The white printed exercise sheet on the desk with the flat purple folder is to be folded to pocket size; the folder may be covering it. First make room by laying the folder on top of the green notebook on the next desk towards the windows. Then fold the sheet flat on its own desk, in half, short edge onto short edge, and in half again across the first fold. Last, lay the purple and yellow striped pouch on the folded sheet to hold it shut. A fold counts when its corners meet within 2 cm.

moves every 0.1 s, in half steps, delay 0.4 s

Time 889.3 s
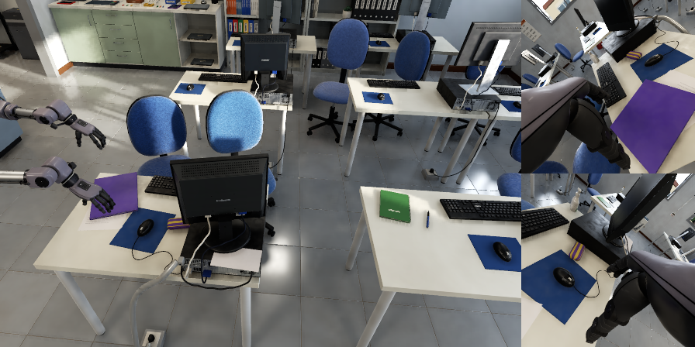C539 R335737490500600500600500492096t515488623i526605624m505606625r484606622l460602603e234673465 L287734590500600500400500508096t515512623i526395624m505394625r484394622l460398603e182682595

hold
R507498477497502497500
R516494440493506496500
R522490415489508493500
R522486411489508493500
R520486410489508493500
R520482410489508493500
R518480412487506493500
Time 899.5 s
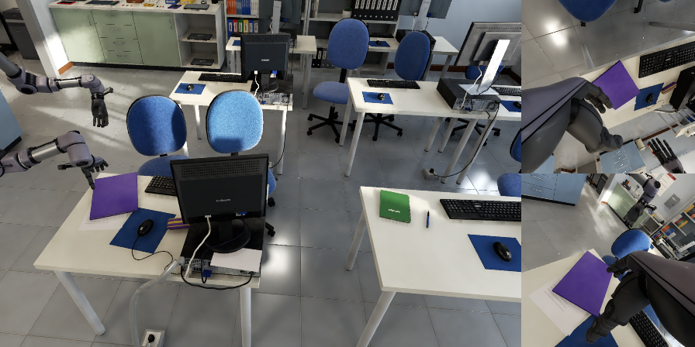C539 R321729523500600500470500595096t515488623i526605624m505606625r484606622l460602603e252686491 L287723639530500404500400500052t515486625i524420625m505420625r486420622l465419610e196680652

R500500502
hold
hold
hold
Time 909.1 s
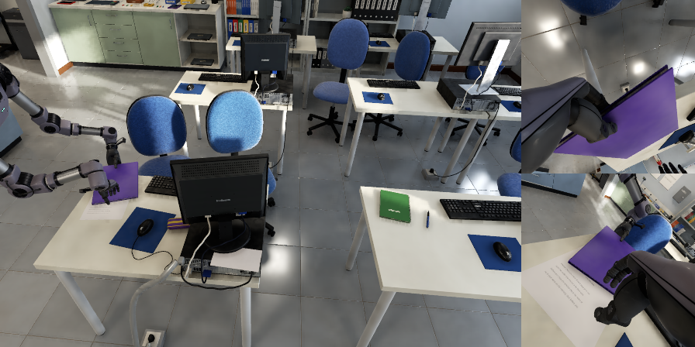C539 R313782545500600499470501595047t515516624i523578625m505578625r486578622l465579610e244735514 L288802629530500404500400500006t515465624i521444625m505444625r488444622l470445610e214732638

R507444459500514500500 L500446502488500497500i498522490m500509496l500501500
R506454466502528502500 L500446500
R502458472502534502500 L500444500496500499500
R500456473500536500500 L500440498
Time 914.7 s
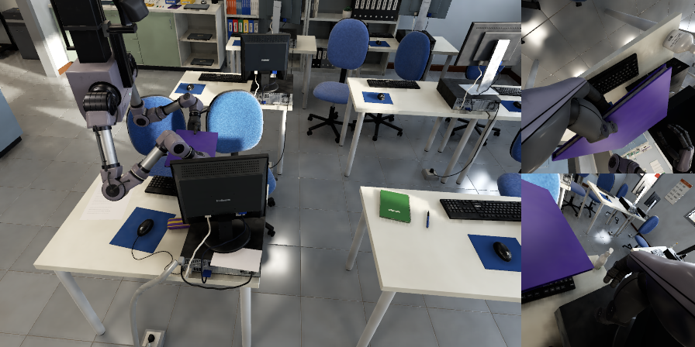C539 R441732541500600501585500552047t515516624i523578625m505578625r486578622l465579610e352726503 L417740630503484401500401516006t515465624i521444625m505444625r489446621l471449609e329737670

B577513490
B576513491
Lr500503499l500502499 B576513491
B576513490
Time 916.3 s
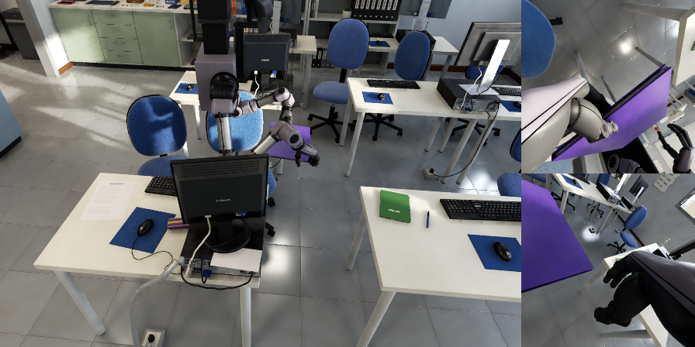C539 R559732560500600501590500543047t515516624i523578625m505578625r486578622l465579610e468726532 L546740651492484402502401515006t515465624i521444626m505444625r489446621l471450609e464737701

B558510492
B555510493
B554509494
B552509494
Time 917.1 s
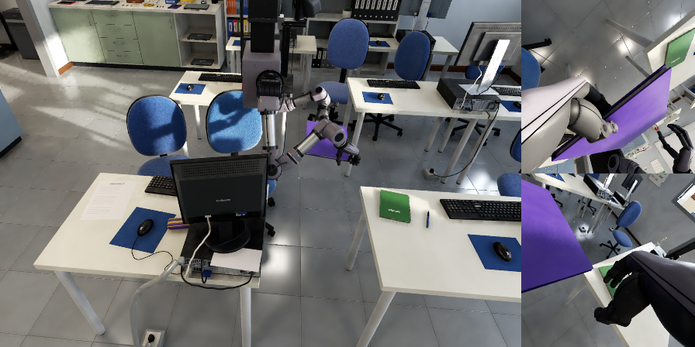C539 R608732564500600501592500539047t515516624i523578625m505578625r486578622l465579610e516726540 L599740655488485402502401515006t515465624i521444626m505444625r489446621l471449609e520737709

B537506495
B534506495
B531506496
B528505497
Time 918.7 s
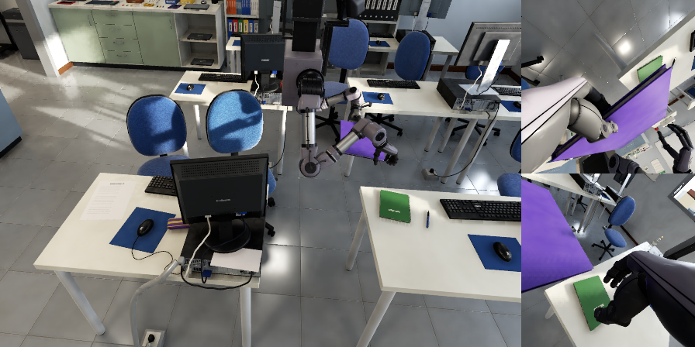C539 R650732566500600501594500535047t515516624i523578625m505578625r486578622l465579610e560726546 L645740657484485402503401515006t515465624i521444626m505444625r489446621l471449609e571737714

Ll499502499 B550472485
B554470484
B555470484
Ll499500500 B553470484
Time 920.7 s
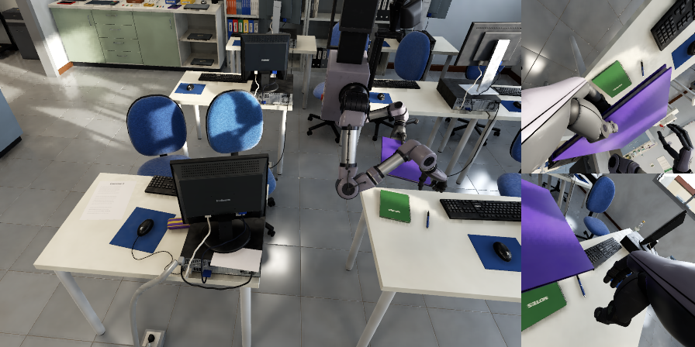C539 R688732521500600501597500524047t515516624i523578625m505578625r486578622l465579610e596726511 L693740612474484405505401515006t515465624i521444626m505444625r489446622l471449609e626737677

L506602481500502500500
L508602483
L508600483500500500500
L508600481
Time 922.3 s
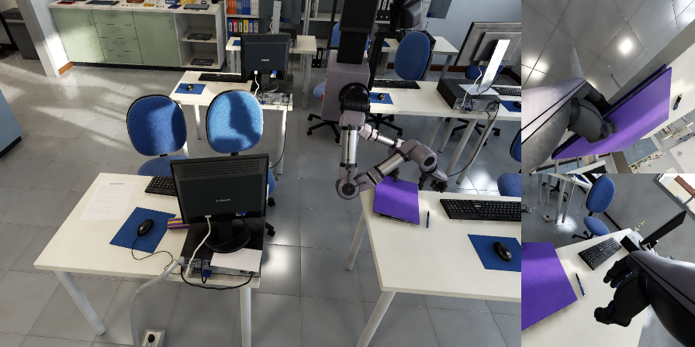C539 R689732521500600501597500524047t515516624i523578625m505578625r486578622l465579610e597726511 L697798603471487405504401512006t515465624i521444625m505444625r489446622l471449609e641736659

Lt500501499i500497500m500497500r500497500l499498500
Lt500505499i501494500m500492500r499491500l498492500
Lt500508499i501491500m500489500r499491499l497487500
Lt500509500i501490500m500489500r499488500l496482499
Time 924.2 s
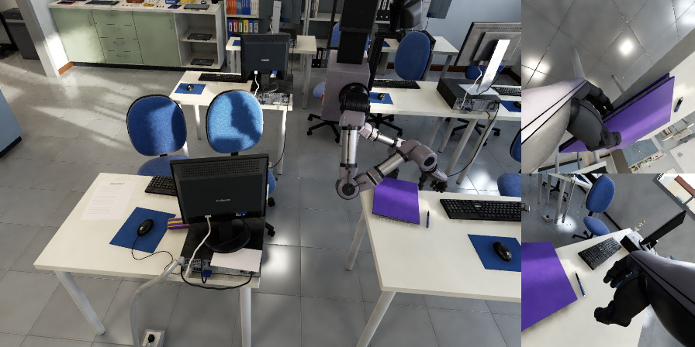C539 R689732520500600501597500524047t515516624i523578625m505578625r486578622l465579610e596726511 L698799608472488405504401512041t515481625i523425625m505425625r487424621l466424609e642735662

L502402511
L501394504
L501398504
L501398504
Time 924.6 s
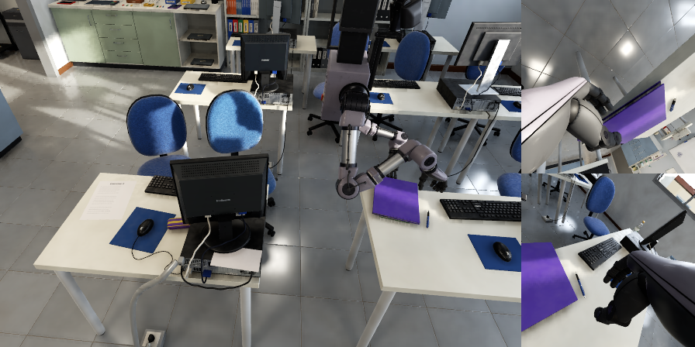C539 R689732521500600501597500524047t515516624i523578625m505578625r486578622l465579610e596726511 L702794618472488405503401511041t515481625i523425625m505425625r487424621l466424609e641736671

R502502502500498500500t500498500i500502500m500502500r500502500l500501500 L503400507497502497500t500502500i500499500m500499500r500499500l500499500
R505510513502492502500t500495500i500505500m500505500r500505500l499505500 L501434515494508480500t500505500i500495500m500495500r500495500l499496500
R508520527502484502500t500492500i501508500m500508500r499508500l498508500 L499466522490516463500t500508500i501492500m500492500r499492500l499493500
R506524528502482502500t500490500i501510500m500510500r499510500l498510499 L498482528490520455500t500510500i501490500m500490500r499490500l498490500
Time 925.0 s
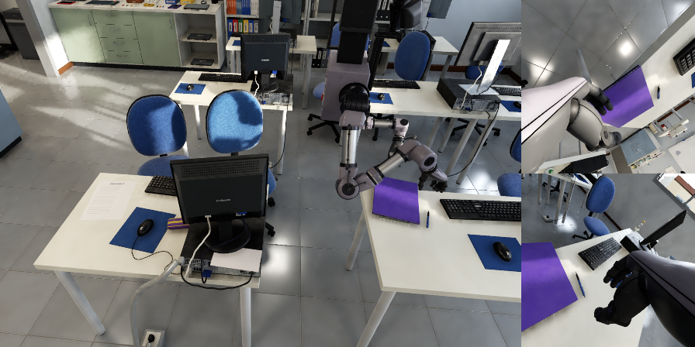C539 R689732521500600501597500524047t515516624i523578625m505578625r486578622l465579610e596726511 L702770621472489405503401511041t515481625i523425625m505425625r487424621l466424609e634736677

R503524523503482503500t500489500i501511500m500511500r499511500l498509498 L496486528490520453500t500511500i501489500m500489500r499490500l498490500
R502524519503480503500t500488500i501511500m500511500r499511500l498508497 L495488523492522453500t500512500i501489500m500489500r499489500l498491499
R502522519504480501500t500488500i501511500m500511500r499511500l498508497 L495490523494522454500t500510500i501491500m500491500r499491500l499493498
R501522521504482501500t500489499i501510499m500511499r499510500l498508496 L494488525494522454500m500494500
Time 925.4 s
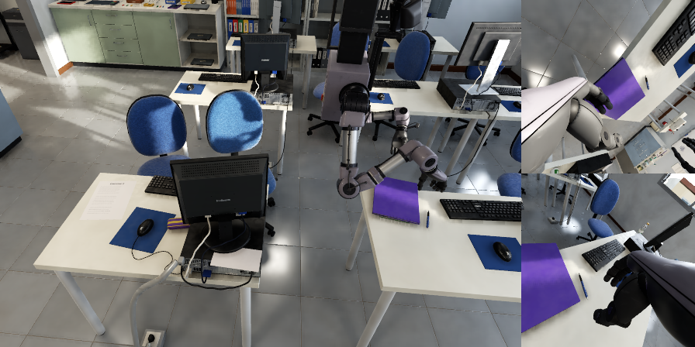C539 R689734523499600502595501530056t515512624i524582626m505582625r486583622l464584610e599729516 L702756624465491407490402514050t515486625i523421625m505420625r486420621l465420609e633735685

R499522522504482501500t500491499i501508499m500510500r499509500l498508496 L492488525494522454500
R501520523504482499500 L493488523494522454500i500499500r500499500
R501520523507482497500m500503500 L493490523494524454500
R501520525507480497500 L493492523496526454500
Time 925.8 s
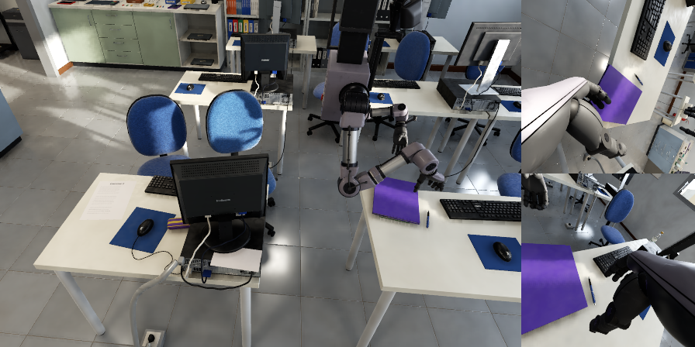C539 R690740528497600504590501544085t515497624i525597626m505596626r485597622l462594607e601731520 L700753630449502414459412523078t515500625i525407626m505407625r485407622l462408608e632733692

R501520525504480499500 L493490523496526454500
R502518525505482497500 L495490523496526454500
R502516527507482495500 L495492523498526454500
R500516527507482495500 L493494521498526456500
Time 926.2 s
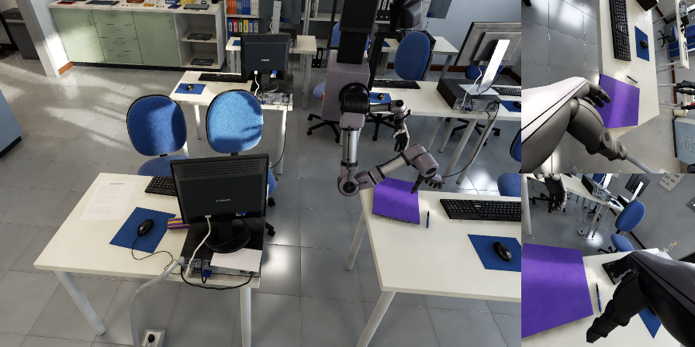C539 R690744533497600507583499556096t515488623i526605625m505606626r484606622l460602603e601733524 L698751636438519424436431535083t515502625i525404626m505404625r485404622l462406607e631731699

R502516525507482495500 L494492519498526454500
R502516527507482495500 L495492521498526454500
R502514527507482495500 L496492519500528455500
R502514529508482494500 L496494518500528457500
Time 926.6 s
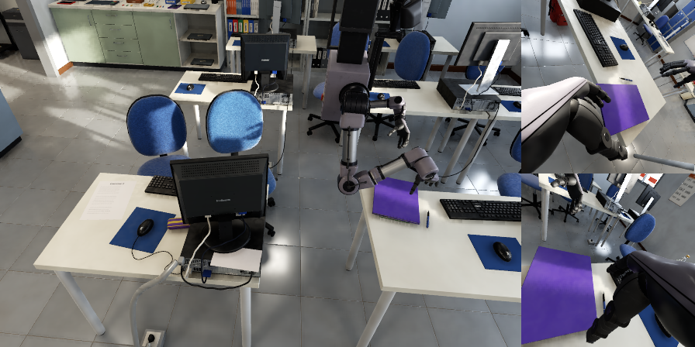C539 R690748539498599511574495567096t515488623i526605625m505606625r484606622l460602603e602734528 L697750641435541436425457550083t515502625i525404626m505404625r485404622l462406607e630728705

R502514529508482494500 L496492516500528457500
R502512529508482494500 L496492516500528457500
R504510530508482492500 L498492516500530457500
R504510530509484490500 L498492516500530457500
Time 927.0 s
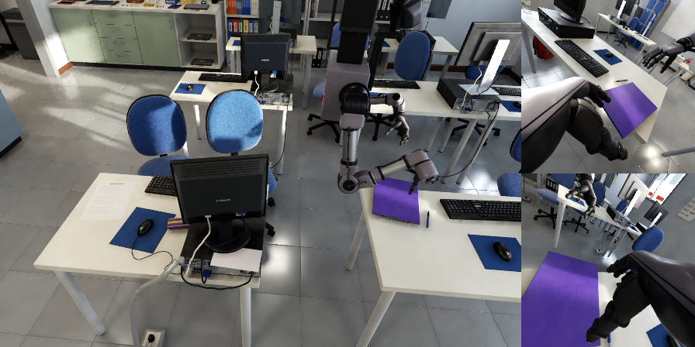C539 R690751545499599516564488576096t515488623i526605625m505606625r484606622l460602603e603735531 L696750646441562449426483565083t515502625i525404626m505404625r485404622l462406607e629724712

R504510530509484490500 L499492514500530457500
R501510531508484492500 L499492512500530457500
R503506531510484490500 L500492510502530457500
R503506531510484490500 L500490510502532457500
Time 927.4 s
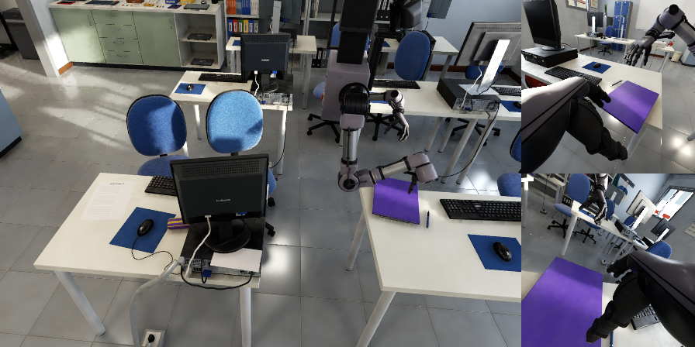C539 R691754552502598521552481583096t515488623i526605625m505606625r484606622l460602603e605736535 L695749650454580461440505580083t515502625i525404626m505404625r485404622l462406607e628720717

R503506531509486490500 L500490508501532459500
R503506533511486488500 L502488509501530459500
R501506531511486488500 L503488507501530461500
R502502519 L502494502499520475500
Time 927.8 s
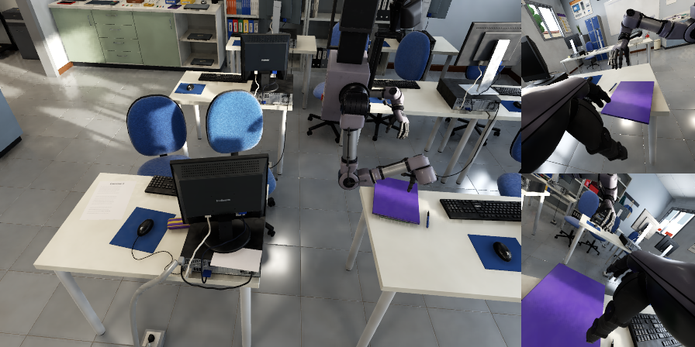C539 R692756559506596529540471587096t515488623i526605625m505606625r484606622l460602603e606737539 L696747653475592470464520591083t515502625i525404626m505404625r485404622l462406607e628715723

Ri500501500
R500500498500500500500
hold
hold
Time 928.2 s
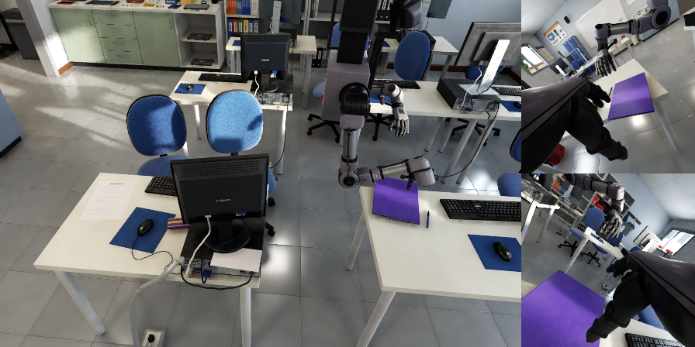C539 R692757565510593536529463588096t515488623i526605625m505606625r484606622l460602603e607737543 L697745655495596474490525596083t515502625i525404626m505404625r485404622l462406607e628710728

hold
hold
hold
hold
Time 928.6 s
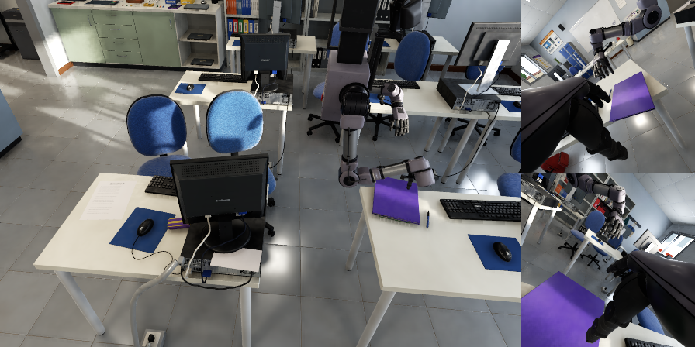C539 R692757567511592538526461588096t515488623i526604625m505606625r484606622l460602603e607737544 L697745655501597474498526597083t515502625i525404626m505404625r485404622l462406607e628710728

hold
Rt501500500
Rt518505501i501506498m500503500r500501500
Rt547537497i502517492m500516497r499508497l500501499
Rt558568481i503531481m500532489r498515494l499504497
Rt538589461i504531477m500533485r497529483l497512491
Rt497581455i502518484m500529481r497530479l496519484
Rt480551470m500515488r498521483
Rm500508492l498508492
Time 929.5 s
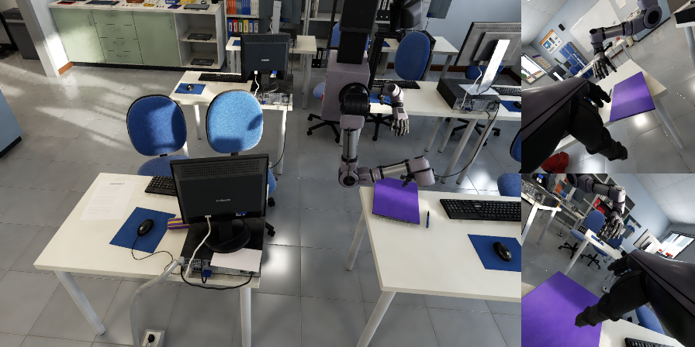C539 R692757567511592538526461588094t549507624i527615620m505617624r483611620l460602603e607737544 L698745655500597474497526597083t515502625i525404626m505404625r485404622l462406607e628710728

Rt492507497i501506493m500503497r500503497l499503496
Rt498502498l500501499 B499500500
Rt496502499 B493499502
Rl499503497 B481496505
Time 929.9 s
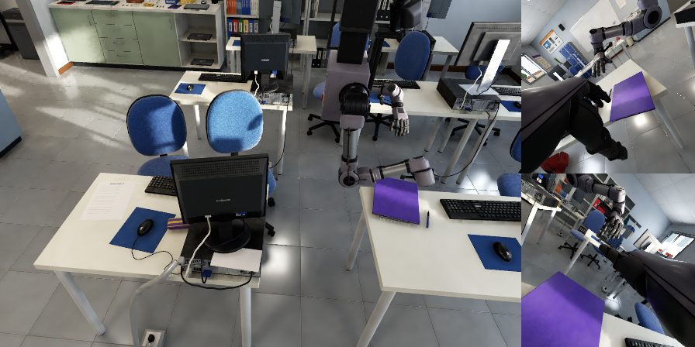C539 R692757567511592538526461588033t567596578i530637604m505650605r480642600l457617591e607737544 L698745655500597474497526597083t515502625i525404626m505404625r485404622l462406607e628710728

B468493508
R492502500i500500499l500500499 L492502500 B456491511
B446489514
Ri500500499 B441487515
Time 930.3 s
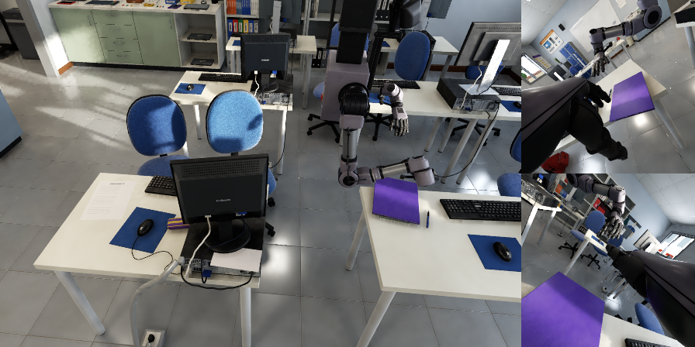C539 R691757567511592538526461588029t557603574i530641600m505654602r480645597l456619589e606737544 L696745655501597474497526597083t515502625i525404626m505404625r485404622l462406607e627710728

Ri501504495l499504495 B440487516
B440487516
B444488514
B453490512
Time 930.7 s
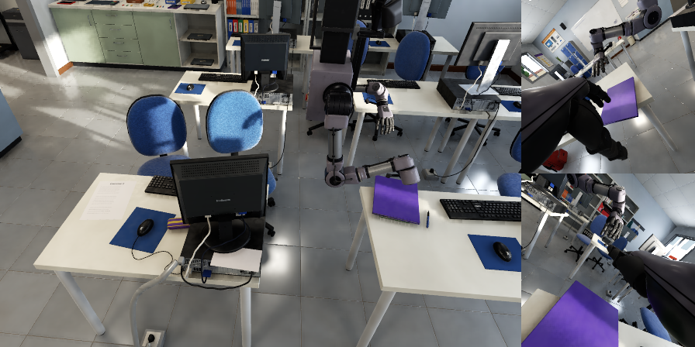C539 R672757570509592538523461589027t555604575i530639603m505654602r480645597l457618591e590737544 L674745658501597474494526596083t515502625i525404626m505404625r485404622l462406607e605709729

B464492509
B476495507
B489498503
B496500501
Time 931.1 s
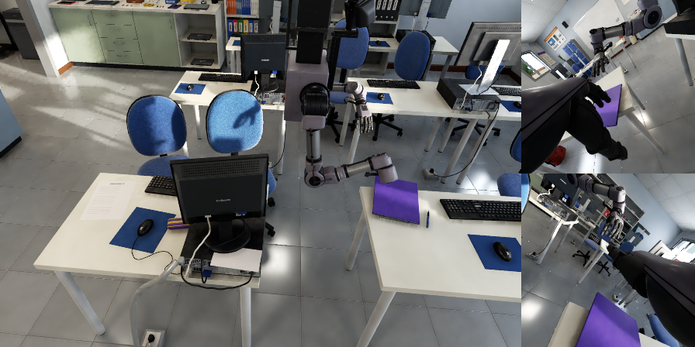C539 R650757572508592538519461590028t555604575i530640601m505654602r480645597l456620588e567737542 L648745660502597474490526596083t515502625i525404626m505404625r485404622l462406607e573709728

B495500500
B489500500
B482500500
B476500500
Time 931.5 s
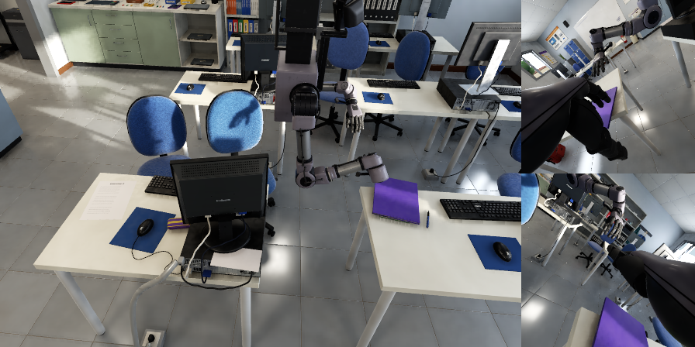C539 R639757573507592538517461590028t555604575i530640601m505654602r480645597l456620588e557737542 L635745661503597474488526596083t515502625i525404626m505404625r485404622l462406607e559709727

B471500500
B467500500
B461500500
B457500500
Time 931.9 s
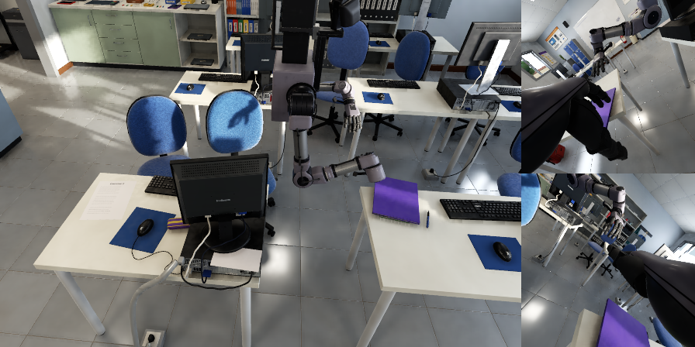C539 R634757573507592538517461590028t555604575i530640601m505654602r480645597l456620588e553737542 L630745662503597474488526596083t515502625i525404626m505404625r485404622l462406607e555709728

B452500500
B449500501
B445500501
B442500500
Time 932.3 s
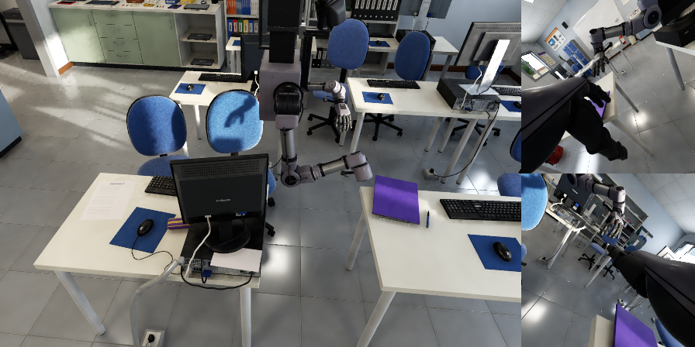C539 R621757574507592538517461590028t555604575i530640601m505654602r480645597l456620588e539737543 L618745663503597474488526596083t515502625i525404626m505404625r485404622l462406607e541709729

B438500500
B436500500
B433500501
B430500501
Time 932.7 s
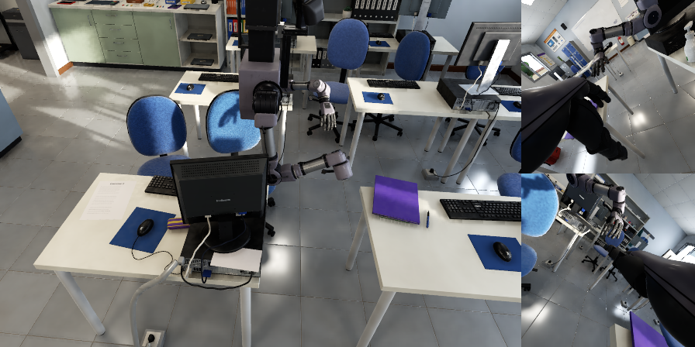C539 R600757576507592538517461590028t555604575i530640601m505654602r480645597l456620588e517737545 L596745665503597474488526596083t515502625i525404626m505404625r485404622l462406607e519709731

B429500500
B428500500
B427500500
B425500501
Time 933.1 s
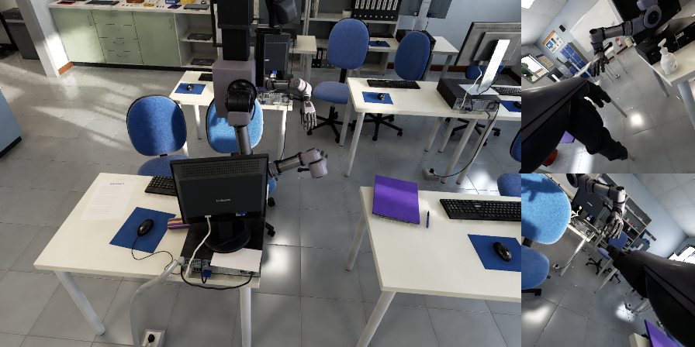C539 R568757579507592538517461590028t555604575i530640601m505654602r480645597l456620588e489737547 L564745668503597474487526596083t515502625i525404626m505404625r485404622l462406607e491709733

B425500501
B426500501
B427500500
B427500500
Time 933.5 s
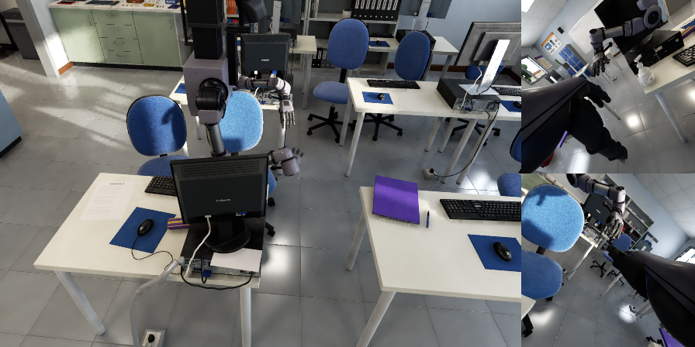C539 R541757582507592538517461590028t555604575i530640601m505654602r480645597l456620588e458737550 L537745670503597474487526596083t515502625i525404626m505404625r485404622l462406607e460709736

B428500500
B429500501
B432500501
B434500500
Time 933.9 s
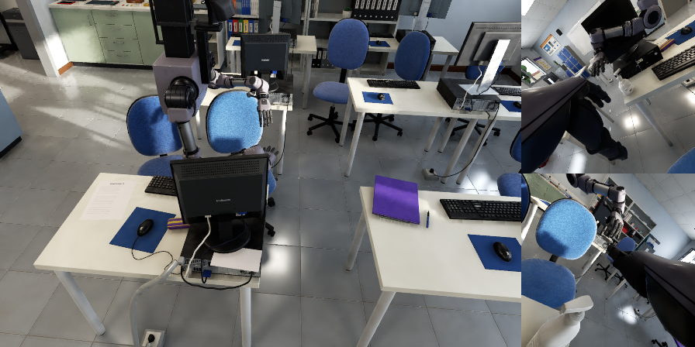C539 R505757585507592538517461590028t555604575i530640601m505654602r480645597l456620588e426737553 L500745673503597474487526596083t515502625i525404626m505404625r485404622l462406607e427709738

B439500500
B442500500
B443500500
B447500500
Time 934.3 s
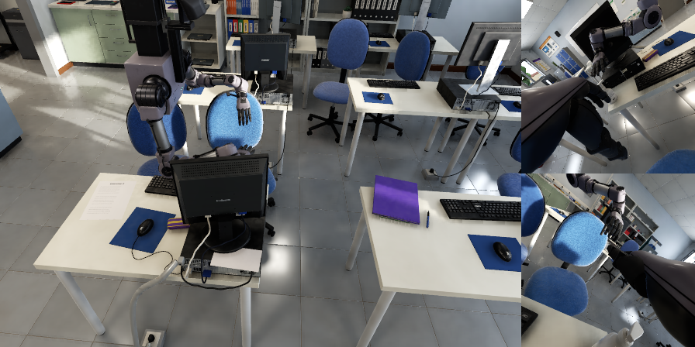C539 R474757587507592538517461591028t555604575i530640601m505654602r480645597l456620588e395737555 L470745676503597474487526596083t515502625i525404626m505404625r485404622l462406607e396709741

B453500501
B457500501
B462500500
B467500500
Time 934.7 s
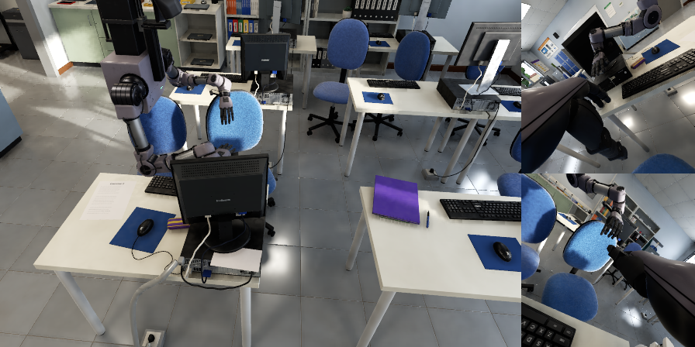C539 R449757589507592539517461591028t555604575i530640601m505654602r480645597l456620588e370737557 L444745678503597474487526596083t515502625i525404626m505404625r485404622l462406607e371709743

B472500500
B476500500
B482500500
B487500500
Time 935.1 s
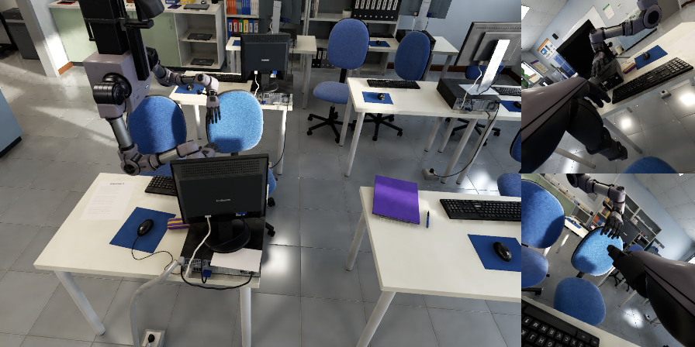C539 R431757591507592539517461591028t555604575i530640601m505654602r480645597l456620588e351737559 L426745679503597474487526596083t515502625i525404626m505404625r485404622l462406607e352709744

B493500500
B496499500
B494497500
B487493498
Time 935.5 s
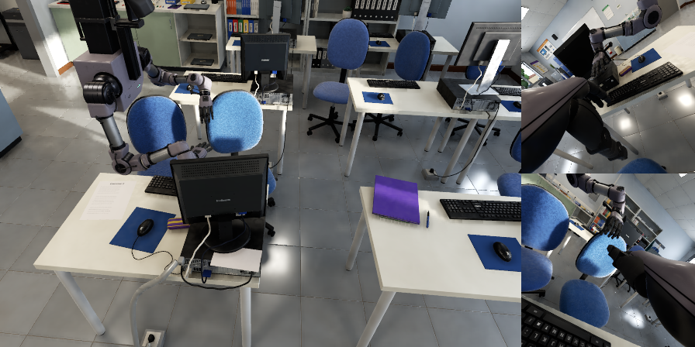C539 R422757592507592539517461591028t555604575i530640601m505654602r480645597l456620588e340737559 L418745680503597474487526596083t515502625i525404626m505404625r485404622l462406607e341709745

B479489497
B471485496
B463481495
B456478494
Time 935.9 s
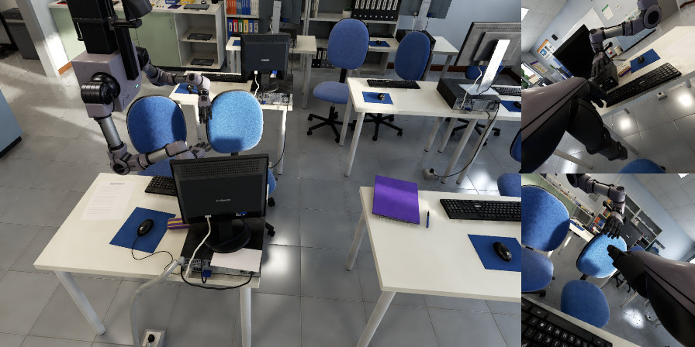C539 R420757591507592539517461591028t555604575i530640601m505654602r480645597l456620588e337737559 L415745679503597474487526596083t515502625i525404626m505404625r485404622l462406607e338709745

B451475493
B446472493
B442470492
R498500500 B439469492
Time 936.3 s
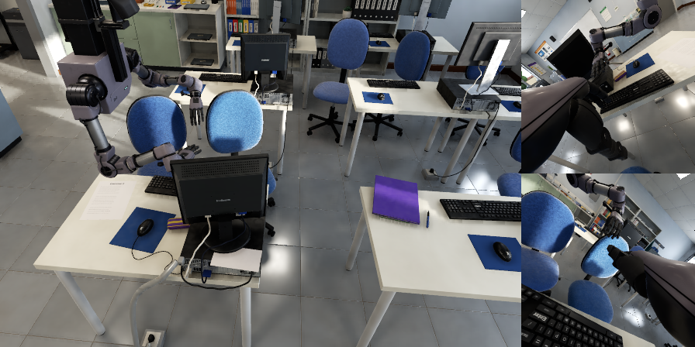C539 R405757584507592538518461590028t555604575i530640601m505654602r480645597l456620588e325737554 L402745672503597474488526596083t515502625i525404626m505404625r485404622l462406607e328709740

B438469491
B438468492
B438468492
B439469492
